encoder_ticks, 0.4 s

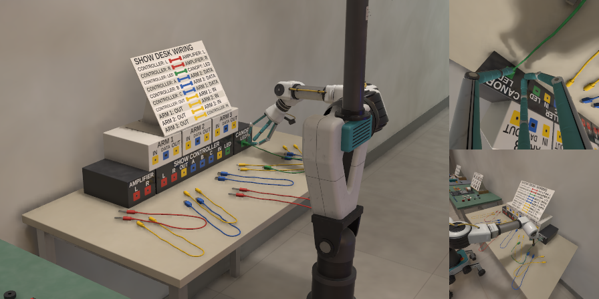R joints 67 69 -68 64 97 -50 -115, 700 -653 62, 58 13 -80, -22 98 0, 20, tips 0 -36 200, 6 3 200, -6 3 200. Torso joints 352. Base. Camera -625 1408 940, 54 -76 -35, -81 -58 1
2809,2828,1269,2771,3154,1485,738,20,0,-36,200,6,3,200,-6,3,200,352,0,0,2048

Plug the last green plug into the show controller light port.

2717,3029,1243,3130,3091,1594,925,20,0,-35,199,6,3,200,-5,3,200,352,0,0,2048
